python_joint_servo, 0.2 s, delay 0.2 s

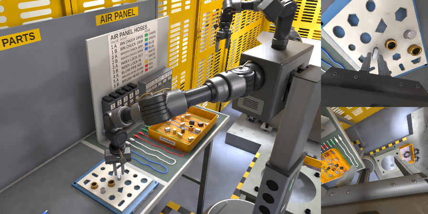R joints 129 36 -133 86 -75 32 132, 565 -386 366, 0 0 -100, 0 -100 0, 110. L joints 84 77 -116 80 -58 4 60, 381 651 58, 0 -1 -100, 57 82 0, 20. Torso joints 854. Base. Camera -390 1188 936, 60 -62 -50, -71 -70 2
right.servo_j([2.255, 0.625, -2.323, 1.495, -1.308, 0.560, 2.308])
right.gripper.move(0.110)
left.servo_j([1.464, 1.346, -2.024, 1.399, -1.012, 0.074, 1.042])
left.gripper.move(0.020)
torso.move(0.854)
base.move(0.000, 0.000, 0.000)

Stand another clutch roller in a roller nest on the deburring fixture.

right.servo_j([2.254, 0.623, -2.323, 1.492, -1.308, 0.561, 2.306])
left.servo_j([1.497, 1.331, -1.947, 1.658, -1.118, -0.050, 1.291])
left.gripper.move(0.033)
